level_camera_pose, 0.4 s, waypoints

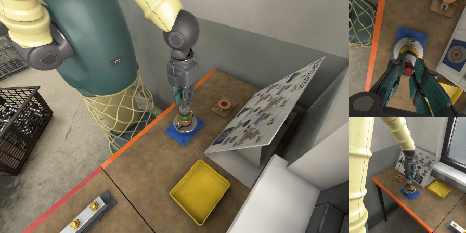R 2 410 395, 0 100 0, 74 0 -67, 18. Base. Camera 588, -6 79 61, 100 7 0
R501603349500600500574500433018 B500500500

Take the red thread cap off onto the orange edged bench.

R500601332500600500574500433011
